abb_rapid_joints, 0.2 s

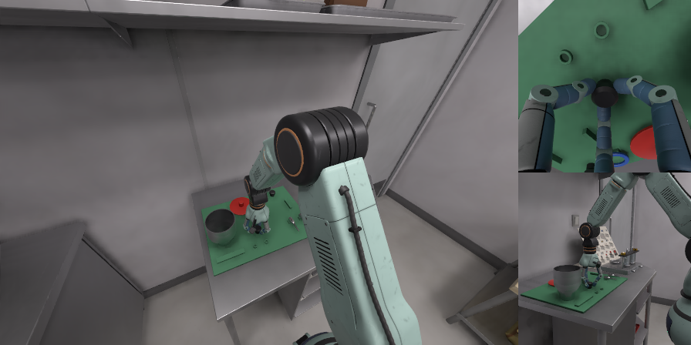R joints 6 24 112 1 36 -26, 437 -45 34, 0 0 -100, 94 34 0, 25, tips 0 -20 145, 18 10 145, -19 10 145. Torso joints 280. Base. Camera 48 167 665, 70 -39 -60, -49 -87 0
MoveAbsJ [5.6,24.4,112.2,1.2,35.9,-26.4], vmax, fine, tool0;
g_MoveTo 25.3;
Set_thumb [0.0,-19.9,145.4];
Set_index [17.6,10.3,145.5];
Set_middle [-19.2,10.2,145.3];
Set_torso [280.0];
Set_base [0.0,0.0,0.0];

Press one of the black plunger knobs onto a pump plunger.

MoveAbsJ [5.6,23.7,112.1,1.2,36.7,-26.4], vmax, fine, tool0;
g_MoveTo 10.7;
Set_thumb [0.0,-1.9,136.4];
Set_index [-5.4,-3.7,131.5];
Set_middle [4.9,-2.8,131.3];
